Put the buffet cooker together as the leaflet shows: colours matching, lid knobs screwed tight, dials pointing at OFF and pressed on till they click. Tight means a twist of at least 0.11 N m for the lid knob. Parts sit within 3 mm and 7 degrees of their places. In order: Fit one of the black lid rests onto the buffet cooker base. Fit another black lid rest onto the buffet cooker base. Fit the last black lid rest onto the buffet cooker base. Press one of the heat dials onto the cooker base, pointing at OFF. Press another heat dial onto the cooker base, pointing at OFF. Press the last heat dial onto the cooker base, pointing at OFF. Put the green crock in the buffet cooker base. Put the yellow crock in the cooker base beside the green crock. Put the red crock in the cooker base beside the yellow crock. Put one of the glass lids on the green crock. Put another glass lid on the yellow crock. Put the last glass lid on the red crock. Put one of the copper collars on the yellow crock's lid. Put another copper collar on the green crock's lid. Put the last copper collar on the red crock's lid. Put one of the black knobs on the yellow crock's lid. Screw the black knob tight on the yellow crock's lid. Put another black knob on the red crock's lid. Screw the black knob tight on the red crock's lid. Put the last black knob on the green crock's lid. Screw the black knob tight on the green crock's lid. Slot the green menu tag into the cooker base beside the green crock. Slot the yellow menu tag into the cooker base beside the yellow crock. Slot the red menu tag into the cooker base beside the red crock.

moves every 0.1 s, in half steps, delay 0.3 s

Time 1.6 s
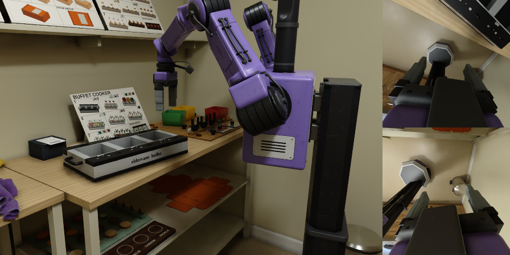C514 R595540639500600500536500593094e565467563 L480550534500600500537500593094e514473460

hold
R500494500 L500494500
R500480500e500482500 L500480500e500482500
R500462500e500464500 L500462500e500464500
R501444498e501448498 L500444500e501448498
R501436498e503444497 L501436498e501444498
R501440498e501446498 L501440498e501446498
R500446500e500448500 L500448497e500448500
R500462500e497450503 L498462499e497450503
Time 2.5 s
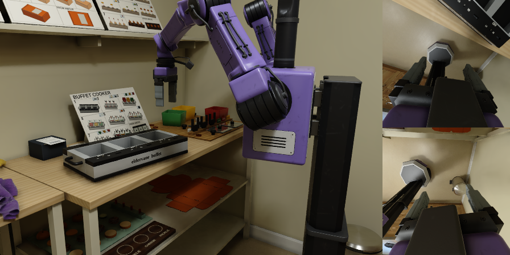C514 R595534639500600500536500593094e565460562 L480544534500600500536500593094e514466460

hold
hold
hold
hold
hold
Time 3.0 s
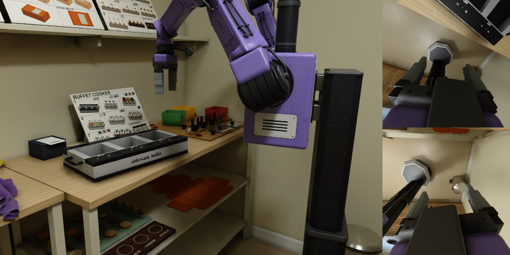C514 R595525639500600500536500593094e565451563 L480535534500600500537500593094e514458460

hold
hold
B500500495
B502500484
B503500469
R502500501 L502500504 B505500455
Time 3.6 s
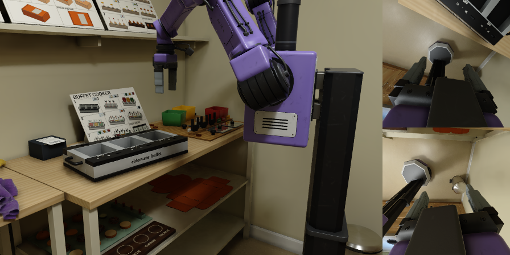C514 R595525639500600500537500593094e565451563 L480535534500600500537500593094e514458461

R503500503 L503500505 B506500442
R504500501 B507500432
B507499425
R504500498 B508499422
B508499422
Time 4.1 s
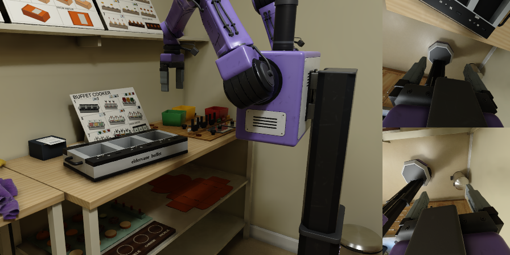C514 R619525636500600500552500586094e576451566 L488535552500600500552500586094e509458474

B508499425
L500500500 B507500431
B507500439
B505500450
B504500463
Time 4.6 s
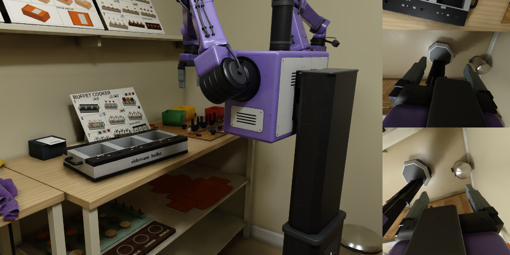C514 R655525623500600500573500569094e595451567 L506535577500600500573500569094e506458496

R496498499 L497500497 B502500478
R496498499 B503500491
R493498502 L495500496 B512500496
L494500498 B527500495
R493500508 L493502505 B542500490
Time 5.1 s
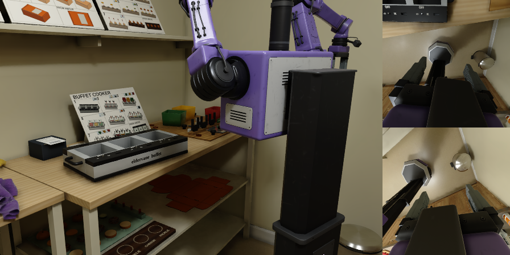C514 R669525615500600500580500560094e603451566 L517535586500600500580500560094e506458506

B553499487
B560499484
B561499484
B557499486
B547499488
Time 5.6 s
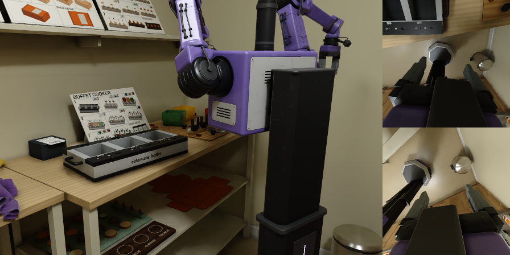C514 R660525629500600500582500557094e593451582 L507535606500600500582500557094e494458525

B534500492
B518500497
B505500502
B499500510
B499500520
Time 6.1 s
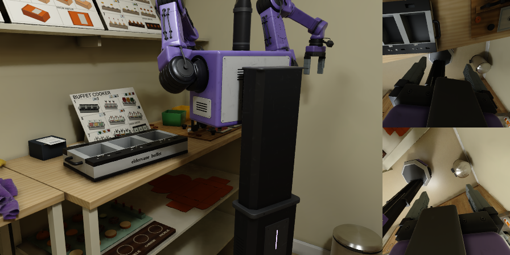C514 R652525644500600500584500554094e584451599 L498535626500600499584500554094e483458546

B501500531
R492500506 L492504503 B501500541
L490504505 B501500550
R495500503 B501500558
B502500565
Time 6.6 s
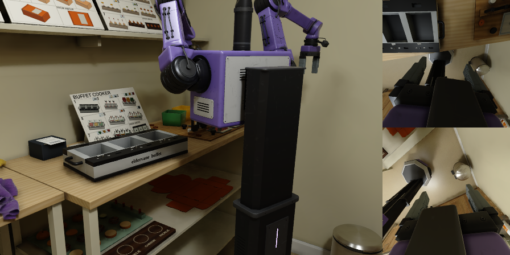C514 R644525650500600500580500560094e578451601 L491535620500600500580500560094e482458540

R500498494 B502500572
B501500577
R496500502 B501500581
L497500500 B502500584
B502500586
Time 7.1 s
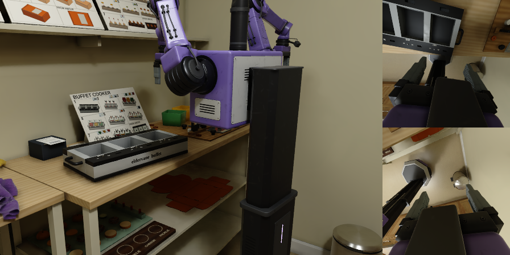C514 R610525669500600500563500577094e558451605 L469535604500600500563500577094e479458523

B502500587
R500498497 B502500586
B502500584
B502500581
B502500577
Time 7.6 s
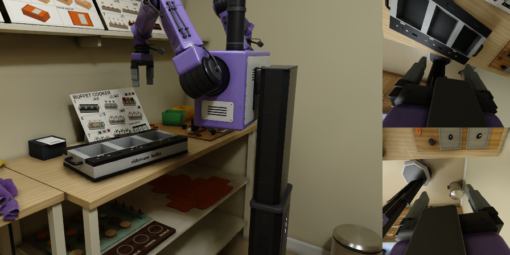C514 R563525680500600500537500593094e533451604 L448535576500600500537500593094e482458502

B502500571
B501500564
R503500500 B501500557
B501500549
R504500501 B501500540
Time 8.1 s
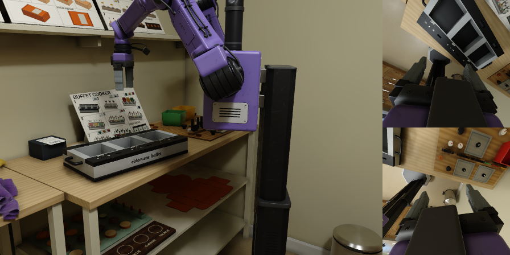C514 R521525678500600500512500599094e512451596 L437535547500600500512500599094e489458484

L500500503 B501500530
B501500521
R503500503 B500500510
hold
R504500501 L503500503
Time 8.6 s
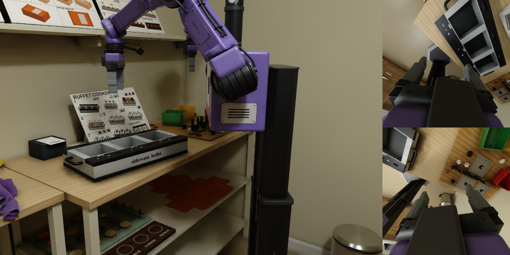C514 R501525672500600500498500600094e503451591 L435535532500600500498500600094e495458477

hold
hold
L498500499
hold
hold
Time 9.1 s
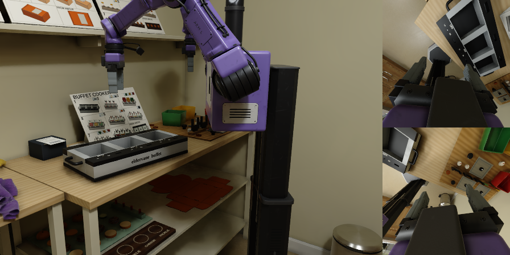C514 R501525672500600500498500600094e503451590 L436535532500600500498500600094e495458477

hold
R505524507500488500485e481510510 L502502486
R508550515500474500470e475514526 L503506466
R513592527500452500500e478516553 L505512433
R517624538500436500485e496514578 L507518406
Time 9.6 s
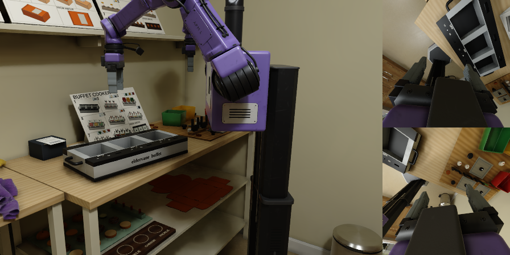C514 R501525673500600500497500600079e502451591 L436535531500600500498500600094e495458477

R522648545500422500500e507518599 L509520386
R523656547502418501485e517526612 L511522374
R523660547502418501500e521534616 L512522370
R520660544502420501500e524546619 L512524367
R517662538503430500500 L510524366
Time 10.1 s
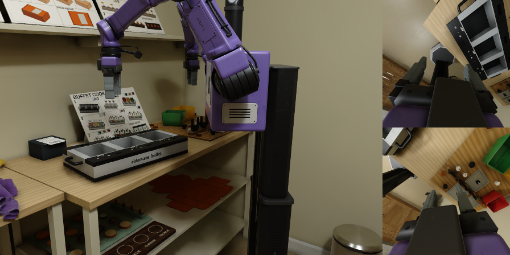C514 R504550680500600499454501589034e501455607 L437538513500600500498500600094e499454464

R514658533503444500500 L510524366
R509634523503464500500 L510524366
R505604512 L510524366
R502562504 L510524366e530512423
L510524363e530516423
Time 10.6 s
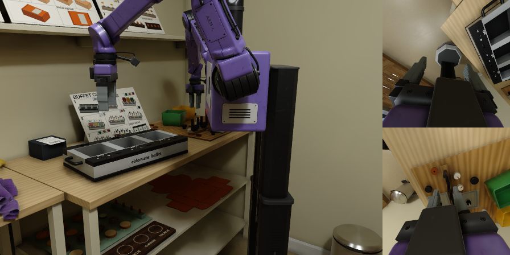C514 R508583688500600499419501559034e505467631 L439543485500600501498499600094e505453446

R498508499 L510524363e531520424
R498500499502500501500 L510524366e533522431
L509524370e532524438
L508522380e530524444
L508518402
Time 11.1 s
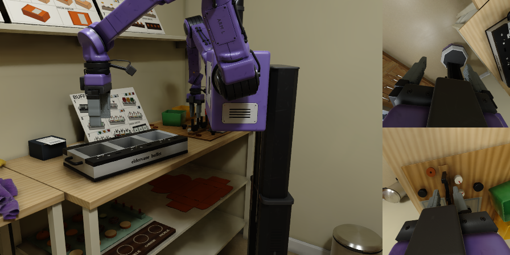C514 R508591689500600500417500556034e506471636 L441549457500600501498499600094e511457430

L505512427
L503506457
hold
hold
hold
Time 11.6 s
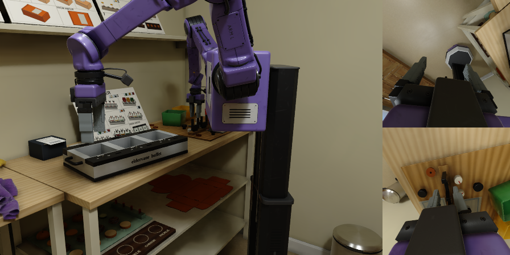C514 R508590689500600500417500556034e506471636 L442552438500600501498499600094e516461421

hold
hold
R501526498
R501552498
R501570498e495542533 L500500500
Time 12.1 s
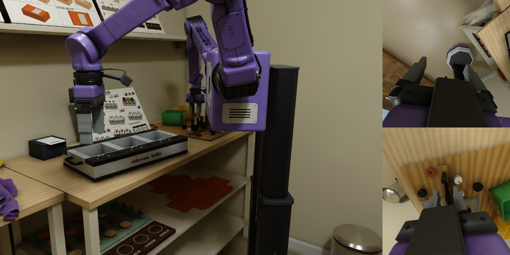C514 R508591689500600500417500556034e506471635 L442552438500600500498500600094e516461421

R500570500
R499562502
R498552499
R501534498
hold
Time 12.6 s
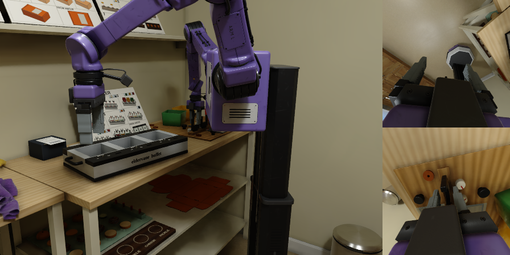C514 R508603689500600500417500556034e506478641 L442552438500600500498500600094e516461421

hold
R500500500
hold
R500500500500500500466
hold
hold
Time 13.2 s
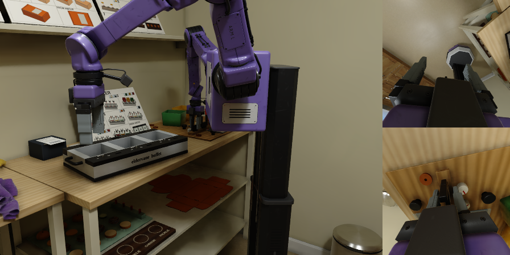C514 R508607689500600500417500556034e506481644 L442552438500600500498500600094e516461421

hold
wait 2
R500480500
R498460499
R495440496
R488434487
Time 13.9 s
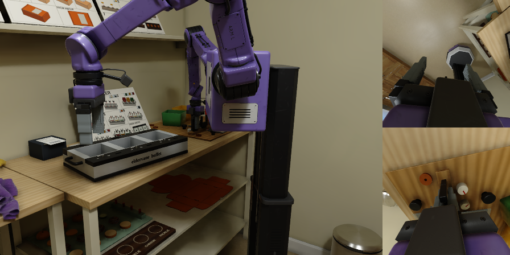C514 R508607689500600500417500556011e506481643 L442552438500600500498500600094e516461421

R465436461500502500500
R434444435500504500500
R407452412500506500500e444452415
R395460399498508499500
R388464390498508499500
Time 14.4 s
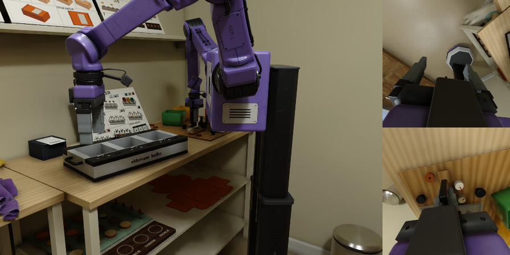C514 R503594684500600501418499557011e504471634 L442552438500600500498500600094e516461421

R385468388498508499500
R387470386499508502500
R387472386499508502500
R384474387499508502500e461490392
R383476388499508502500e462498391
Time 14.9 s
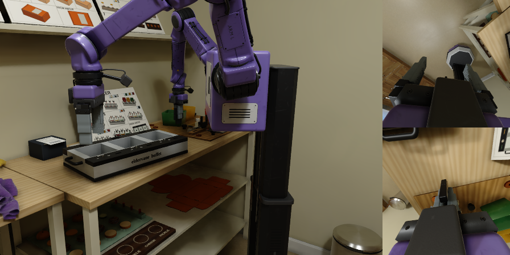C514 R481586662500600501421500562011e492463614 L442552437500600500498500600094e516461421

R382478385497508500500
R384482387497508500500
R390488392497508500500
R401498404499506502500
R427516429499504502500
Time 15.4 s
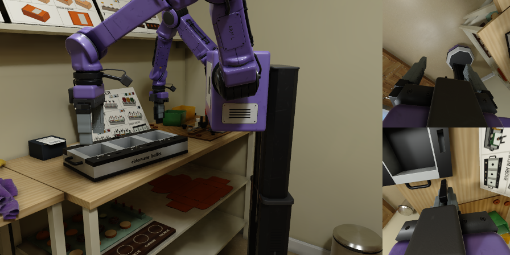C514 R457581639500600501425500566011e484463591 L442552437500600500498500600094e516461421

R456530456e476526479
R479528482
hold
hold
hold
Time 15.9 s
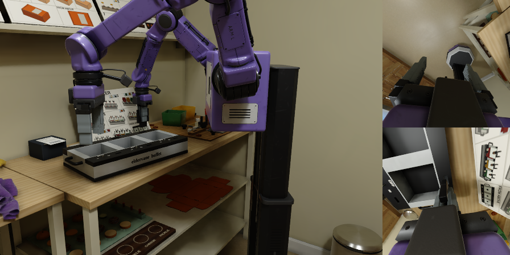C514 R443584625500600500427500568011e479467582 L442552437500600500498500600094e516461421

hold
hold
R502502501
R502506501
R503512503
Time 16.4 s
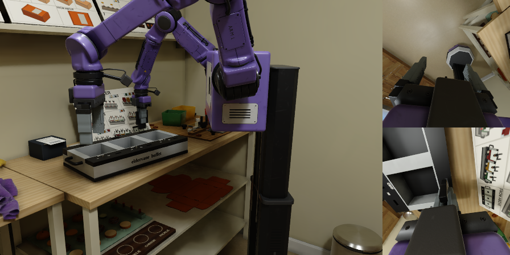C514 R442585625500600500427500568011e479468582 L442552437500600500498500600094e516461421

R502514501
R502514501
R502514501499502502500
R503514500
R503514500
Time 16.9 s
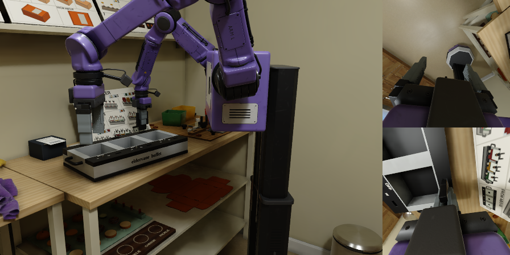C514 R443587625500600500427500568011e478469583 L442552437500600500498500600094e516461421

R500514500500500500500
R500514500
R500514500
R500516500
R500514500
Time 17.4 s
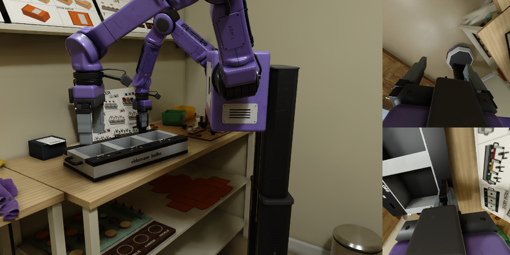C514 R443590625500600500427500569011e477470585 L442552437500600500498500600094e516461421

R500514500
R500514500
R500514500
R500514500
R500514500
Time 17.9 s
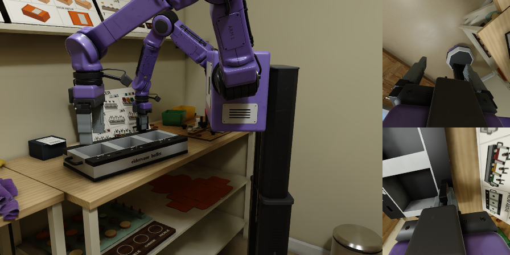C514 R443593625500600500427500569011e476471586 L442552438500600500498500600094e516461421

hold
hold
hold
R500502500500500500515
R500500500
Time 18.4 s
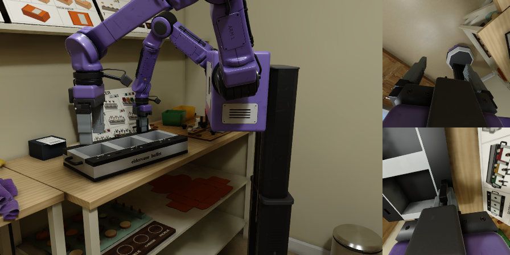C514 R443595625500600500427500569011e475473587 L442552437500600500498500600094e516461421

hold
hold
hold
hold
hold
R500482500500500500504
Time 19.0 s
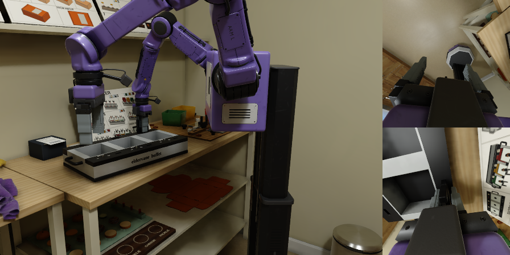C514 R443595625500600500427500569026e475473587 L442552437500600500498500600094e516461421

R500462500e516480482
R502440501e525470474
R502430501e530466471
R503428503e532466475
R509430508e534466482
R529442533498498499500e533468502
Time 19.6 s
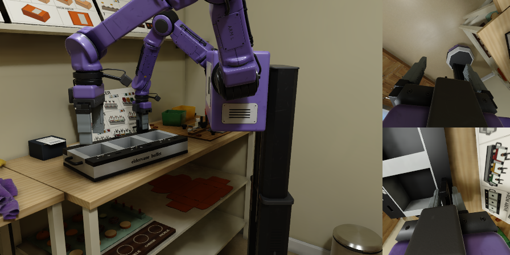C514 R443589625500600500427500569030e478468584 L442552438500600500498500600094e516461421

R556456561498496499504
R583474590498494499500
R599488606500494500500
R609498613500494500500
R611504617500494500500e527492584
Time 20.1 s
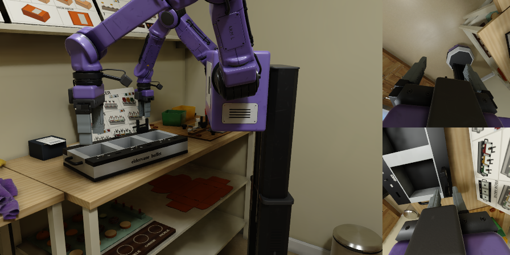C514 R448576631500600500426500568034e485462586 L442552437500600500498500600094e516461421

R612508615501494498500
R611512617501494498500
R609512615503494500500
R611514617501494498500
R609514618501494498500e539520592
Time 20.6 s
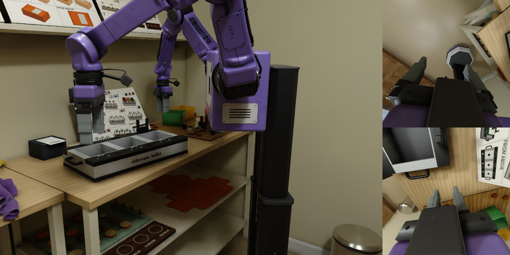C514 R470576654499600499423500564034e492459604 L442552438500600500498500600094e516461421

R612516618501492498500e539528592
R609518618
R609520618503494500500
R611522617503494500500
R609524615503492500500e543556582
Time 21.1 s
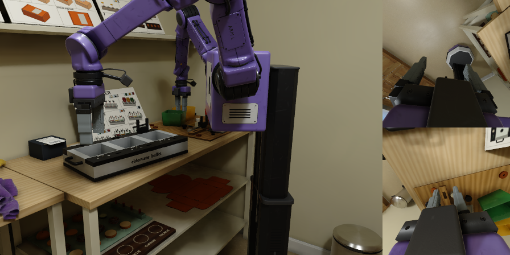C514 R493579679500600499420500561034e501464624 L442552438500600500498500600094e516461421

R602528609e531564574
R589534596e528568566
R562540569503498500500
R534542540
R514532517503498500500
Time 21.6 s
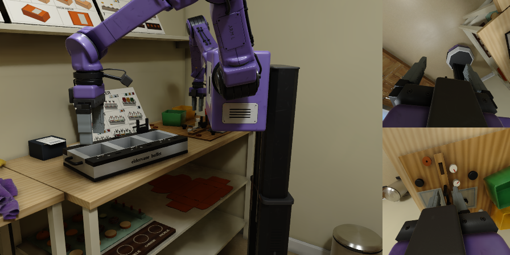C514 R516584702499600499418500557034e510475641 L442552438500600500498500600094e516461421

hold
hold
hold
hold
hold
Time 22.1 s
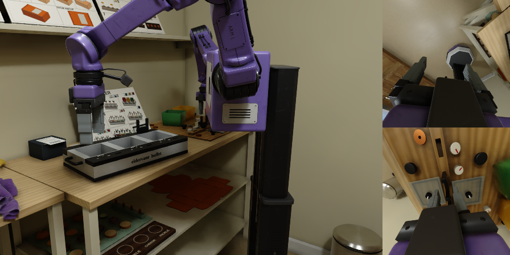C514 R522591709500600499417500556034e513481646 L442552438500600500498500600094e516461421

R498524499
R495550496501502498500
R495568496
R497568497
R500562500
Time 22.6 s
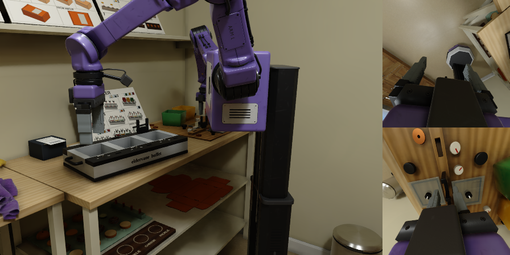C514 R522594708500600500417500556034e513483647 L442552437500600500498500600094e516461421

R500552500
R500534500
hold
hold
hold
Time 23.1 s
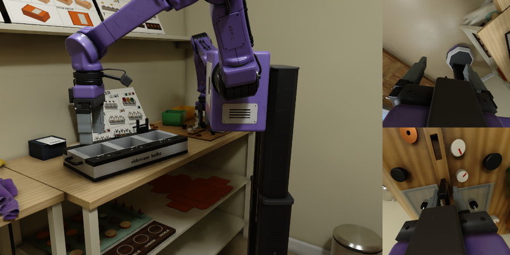C514 R521606708500600500418500557034e514490651 L442552438500600500498500600094e516461421

hold
R500500500500500500466
hold
hold
hold
hold
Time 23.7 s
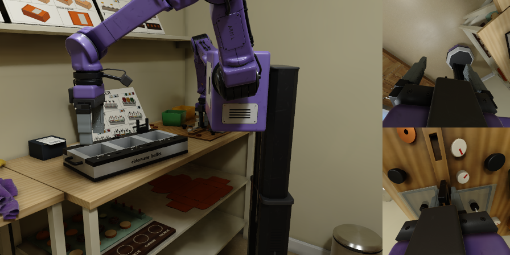C514 R521607708500600500418500557011e514491651 L442552437500600500498500600094e516461421

hold
R500480500
R500460500
R497436497
R492424491
R471416467e471434454
R446414440498502499500
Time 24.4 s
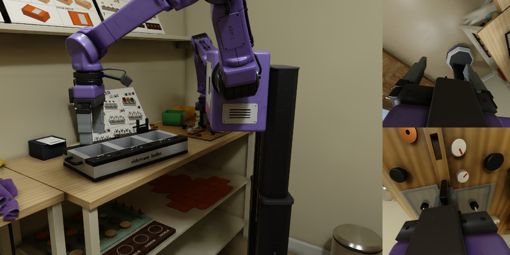C514 R521603708500600500418500557011e513487649 L442552438500600500498500600094e516461421

R419422414498504499500
R403432398
R395444389497504500500
R395452386497504500500e447444399
R394458384497504500500
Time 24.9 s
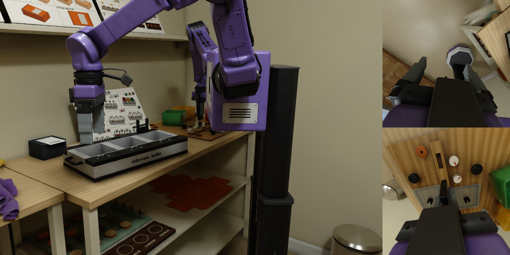C514 R512587699500600501419500558011e505472636 L442552438500600500498500600094e516461421

R392462383497504500500
R391466382497504500500
R391468382499506502500e462474391
R390470379
R392472380500506500500
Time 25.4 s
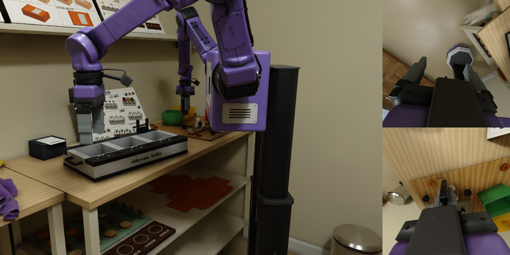C514 R490577675500600501420500560011e495461614 L442552438500600500498500600094e516461421

R389474380498504499500
R391476382498504499500
R389478380497504500500e485506405
R389480380497506500500e486512409
R389484380e487518414
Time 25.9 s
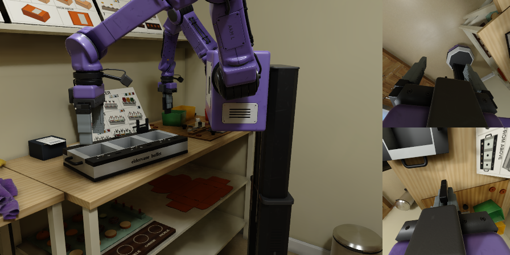C514 R467571651501600501423500563011e489459591 L442552437500600500498500600094e516461421

R388488379499504502500e488520429
R388494379499504502500e492514451
R388502379499506502500e491512477
R389512380e484514497
R389524383497504500500e474522506
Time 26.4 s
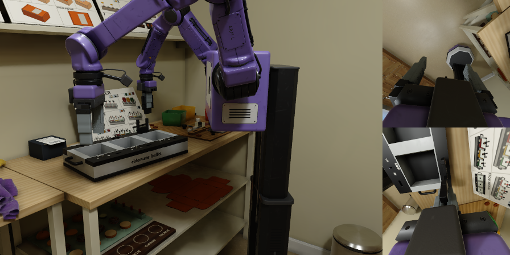C514 R444567626501600501425500566011e487462574 L442552437500600500498500600094e516461421

R399550394499504502500e457538507
R412574409
R441584436
R468578464
R486552485
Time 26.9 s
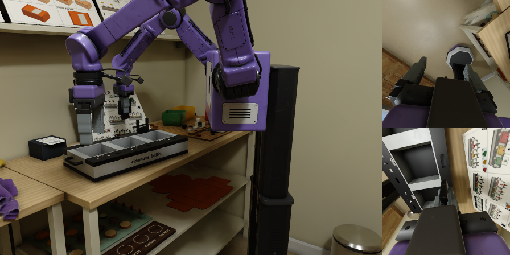C514 R422572603501600501427500568011e480468573 L442552437500600500498500600094e516461421

R497528497
hold
hold
hold
hold
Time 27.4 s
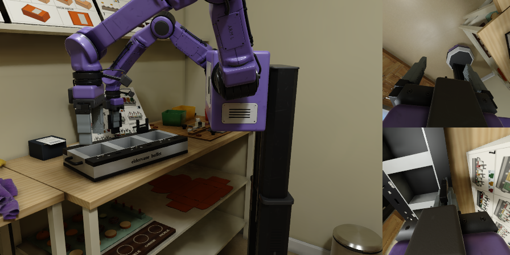C514 R416584597501600500427500569011e475474573 L442552438500600500498500600094e516461421

R500504500
R500508500
R501512498
R501514498
R501516498
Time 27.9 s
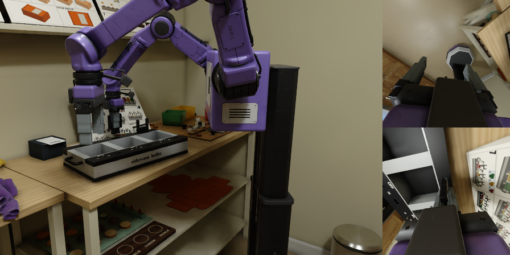C514 R416584597500600500427500569011e474474573 L442552437500600500498500600094e516461421

R501516498
R500514500
R500514500
R500514500
R500514500
